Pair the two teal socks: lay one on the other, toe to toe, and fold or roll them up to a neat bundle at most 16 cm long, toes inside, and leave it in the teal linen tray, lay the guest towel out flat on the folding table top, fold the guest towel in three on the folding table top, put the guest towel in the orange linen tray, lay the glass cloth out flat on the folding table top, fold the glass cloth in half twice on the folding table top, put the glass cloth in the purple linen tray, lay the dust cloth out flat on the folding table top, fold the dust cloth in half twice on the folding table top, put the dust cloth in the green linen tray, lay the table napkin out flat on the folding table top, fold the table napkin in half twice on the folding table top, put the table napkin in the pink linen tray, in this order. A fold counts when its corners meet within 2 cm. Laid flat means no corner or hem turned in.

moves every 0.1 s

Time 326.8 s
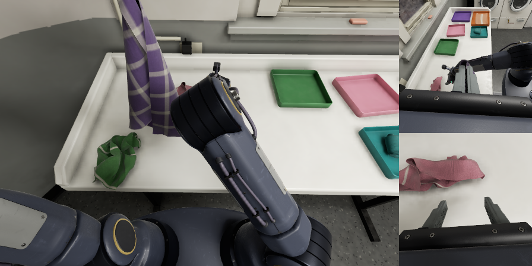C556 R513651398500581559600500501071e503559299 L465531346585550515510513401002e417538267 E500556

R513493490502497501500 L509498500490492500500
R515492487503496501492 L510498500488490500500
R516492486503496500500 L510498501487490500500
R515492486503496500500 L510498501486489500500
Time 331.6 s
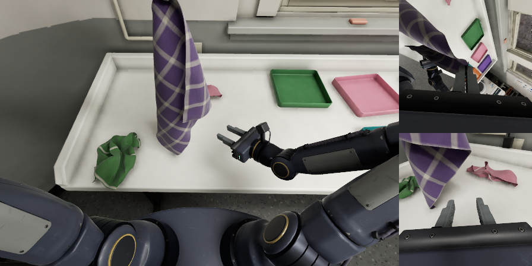C556 R519638344434534567572500570041e597552287 L485539353562571535547432556002e423536270 E500556

hold
hold
hold
hold
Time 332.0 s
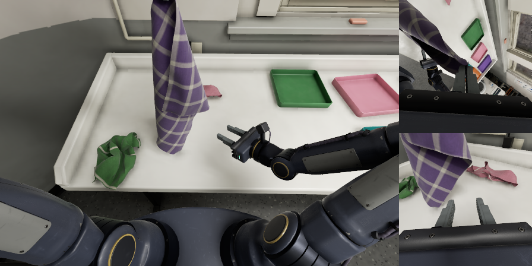C556 R519638344434534567572500570041e597552287 L485539353562571535547432556002e423536270 E500556

hold
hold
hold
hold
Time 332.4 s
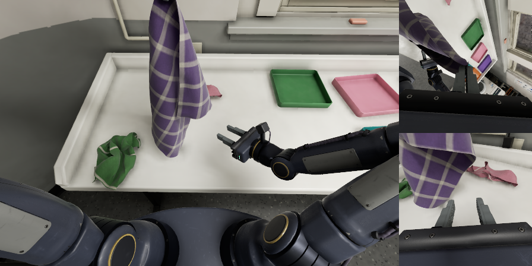C556 R519638344434534567572500570041e597552287 L485539353562571535547432556002e423536270 E500556

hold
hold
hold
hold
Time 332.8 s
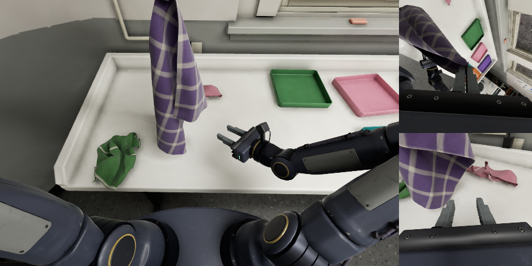C556 R519638344434534567572500570041e597552287 L485539353562571535547432556002e423536270 E500556

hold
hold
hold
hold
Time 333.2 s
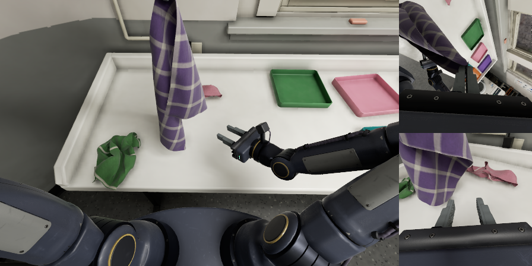C556 R519638344434534567572500570041e597552287 L485539353562571535547432556002e423536270 E500556

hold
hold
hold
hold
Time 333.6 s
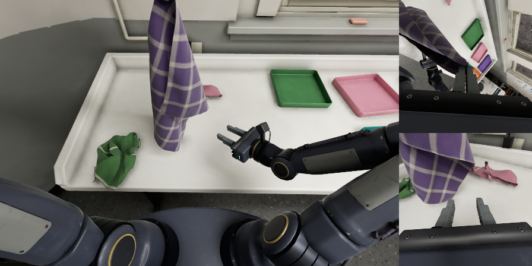C556 R519638344434534567572500570041e597552287 L485539353562571535547432556002e423536270 E500556

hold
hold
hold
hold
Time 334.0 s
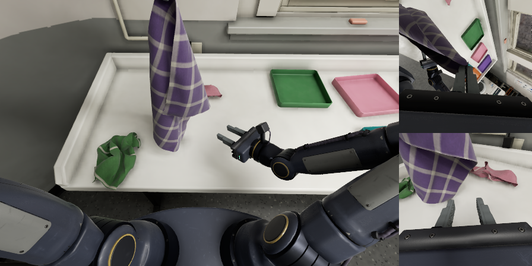C556 R519638344434534567572500570041e597552287 L485539353562571535547432556002e423536270 E500556

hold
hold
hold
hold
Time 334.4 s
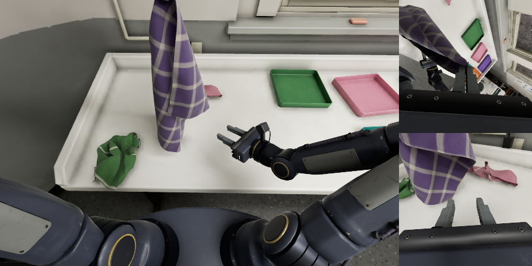C556 R519638344434534567572500570041e597552287 L485539353562571535547432556002e423536270 E500556

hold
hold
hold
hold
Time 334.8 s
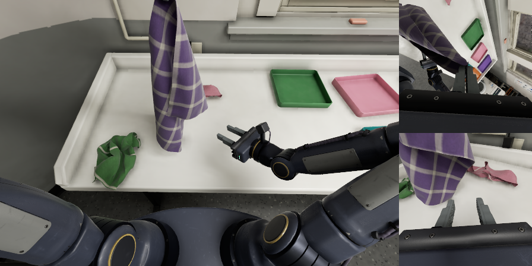C556 R519638344434534567572500570041e597552287 L485539353562571535547432556002e423536270 E500556

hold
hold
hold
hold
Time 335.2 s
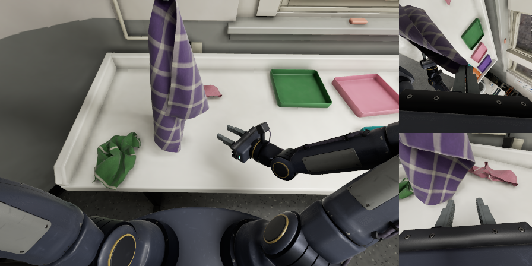C556 R519638344434534567572500570041e597552287 L485539353562571535547432556002e423536270 E500556

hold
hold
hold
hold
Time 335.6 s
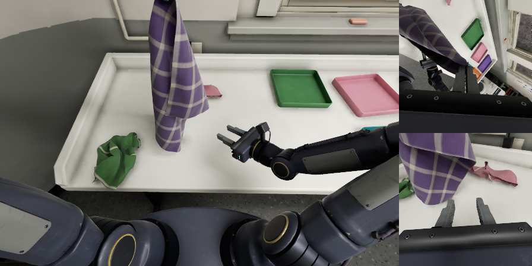C556 R519638344434534567572500570041e597552287 L485539353562571535547432556002e423536270 E500556

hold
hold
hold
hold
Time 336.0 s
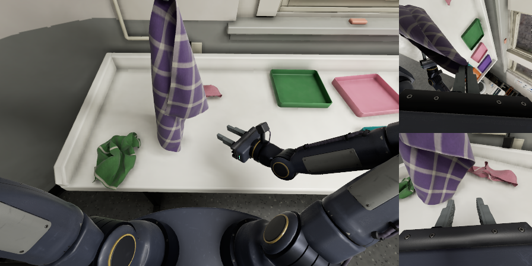C556 R519638344434534567572500570041e597552287 L485539353562571535547432556002e423536270 E500556

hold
R499492497501500500500 L499499499500498499500
R498484496501501501500 L499498500500495499500
R497476494502501502500 L499497500500492500500
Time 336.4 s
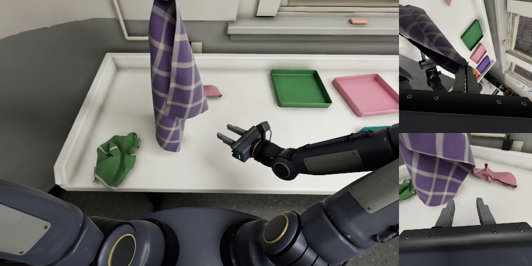C556 R519634343435533568572500569041e595549284 L484538353561570536545431557002e422536269 E500556

R497472494502501502500 L500496500500491500500
R497469494502501502500 L500497500500490500500
R495468493502502502500 L500498501500489500500
R494468493502502502500 L500498501500489500500
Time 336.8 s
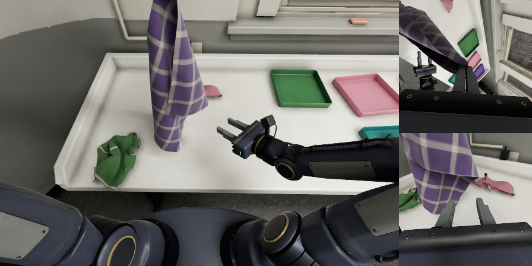C556 R518622341435530570574501568041e588540270 L485538354555571544537432563002e423535267 E500556

R494468493503501502500 L500498501500490500500
R494469494503501501500 L500498501501490500500
R494469493502502502500 L500500501501489500500
R494470492502502502500 L500500501500490500500
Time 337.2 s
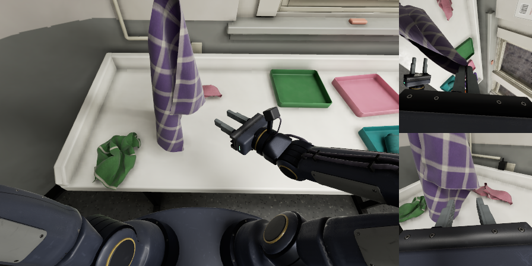C556 R515610339436526573575500566041e575534252 L485537355548570552527431568002e423535265 E500556

R494470492502502502500 L501500501500490500500
R493470493502501502500 L502501502500490500500
R492469493502501502500e478506459 L501501501500489500500
R491468493502502501500 L501501501500489500500
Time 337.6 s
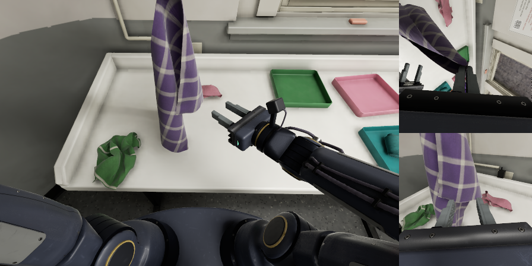C556 R512597336437523575577500564041e565535234 L485538356540571559517432571002e424535266 E500556

R491468494502502501500 L501501501500490500500
R490467494502502502500 L502504501500493500500
R489465495502502502500 L501509501500496500500
R486464495502502501500e506511479 L501513500501497500500
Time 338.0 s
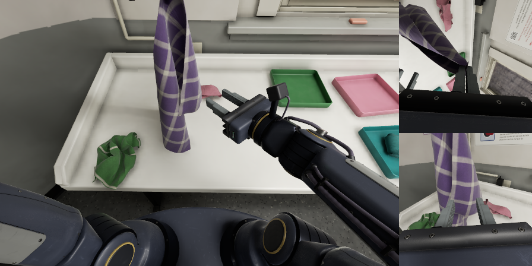C556 R508584334439520577579500562041e563540221 L486540357533571562509432573002e424535266 E500556

R485464495502501501500e510509486 L500515500501497500500
R488471496501501501500 L500514499500498500500
R492479498501501501500 L500511499
R496488499 L501505499499499500500
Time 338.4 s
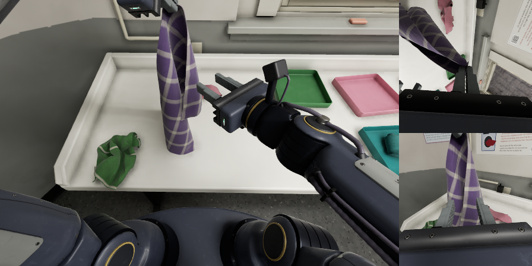C556 R503572333441517579580500560041e568542217 L486546357531571564507431572002e423535263 E500556

hold
R500499499
hold
hold
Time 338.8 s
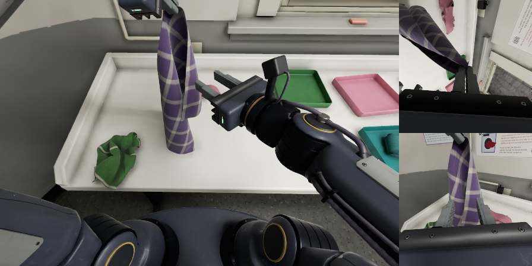C556 R503571333441517579580500560041e569543217 L486546357531571563507432573002e423535264 E500556

hold
hold
R500501499
hold
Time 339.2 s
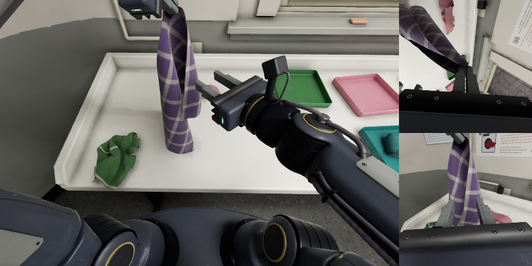C556 R503571333441517579580500560041e568543217 L486546357531571563507432573002e423535264 E500556

hold
hold
hold
hold
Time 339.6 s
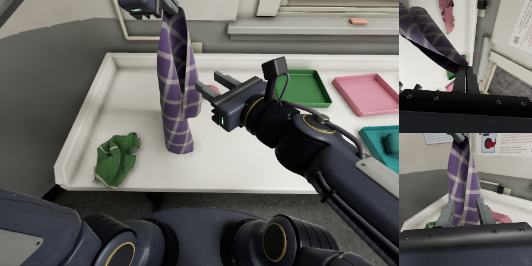C556 R503571333441517579580500560041e568543217 L486546357531571563507432573002e423535264 E500556

hold
hold
hold
hold
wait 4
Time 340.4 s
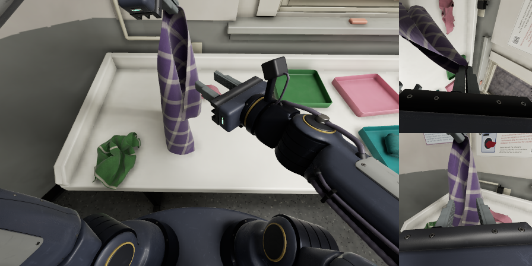C556 R503571333441517579580500560041e568543217 L486546357531571563507432573002e423535264 E500556

hold
hold
hold
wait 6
R498498501500504500500
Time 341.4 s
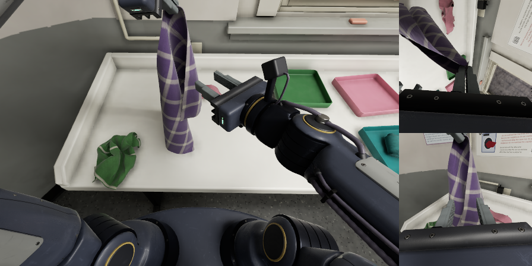C556 R503571333441517579580500560041e568543217 L486546357531571563507432573002e423535264 E500556

R496497502500508500503
R493496504500512500500 L499500499
R493497506500513500500
R495499505500509500500e459503489
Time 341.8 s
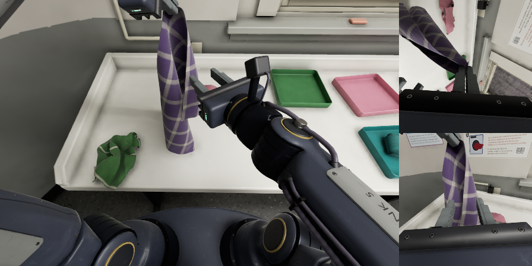C556 R500570335453517587588500548041e556543213 L486546357531571563507432573002e423535264 E500556

R498500502500504500503e472504492
R500499500500501500496e480505493
Re477506492
R500499500500500500495e471508492
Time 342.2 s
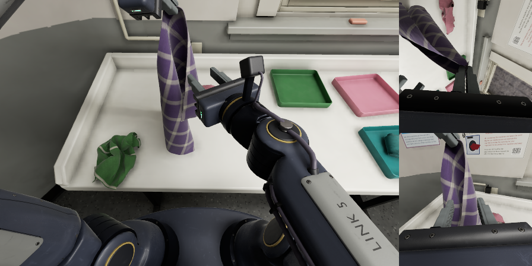C556 R500570335456517588590500544039e545545209 L486546357531571563507432573002e423535263 E500556

R497499504500505500505e472507495
R494498509500512500500e479502502
R492497514500514500500e486496509
R492496517500514500500e490491516
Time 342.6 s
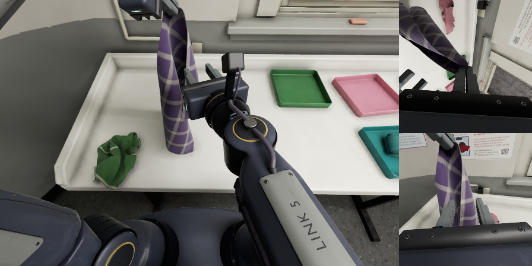C556 R497569339468517593595500532039e535546210 L486546357531571563507432573002e423535263 E500556

R493496520500513500500e487490521
R493496524500511500500e480492523
R494499527500507500500e471496523
R495500527500504500500e467501520
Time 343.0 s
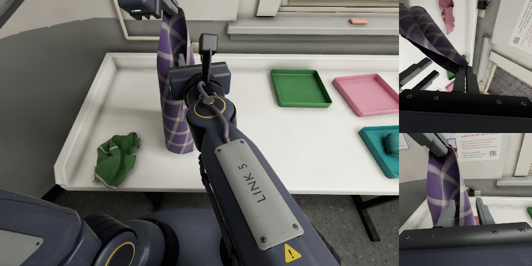C556 R494568349483517597599500517039e527543219 L486546357531571563507432573002e423535263 E500556

R498500517e478501513
R500499506e499497507
R501499499e513492506
Re521489508
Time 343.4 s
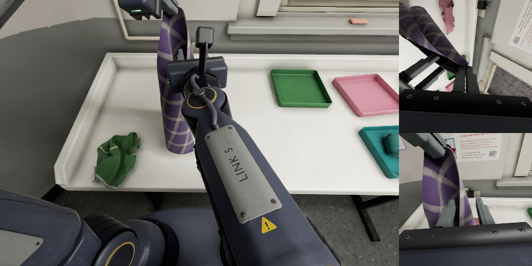C556 R494568354485517597599500516039e524542223 L486546357531571563507432573002e423535263 E500556

Re526487512
Re531486516
Re533486519
R500499501500500500492e528488520
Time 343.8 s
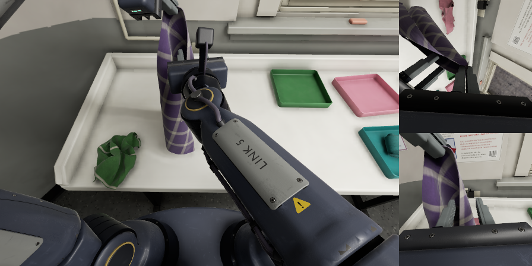C556 R493568354485517597599500516039e536536229 L486546357531571563507432573002e423535263 E500556

R499501506e510493516
R498502510e494498511
R498503507
R498503502500500500492
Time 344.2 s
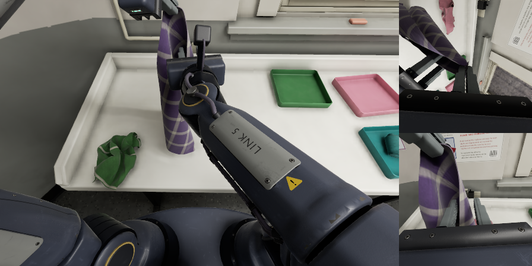C556 R493569357485517597599500516024e537534234 L486546357531571563507432573002e423535263 E500556

hold
R501500499500500501492
hold
R501499499500500500496
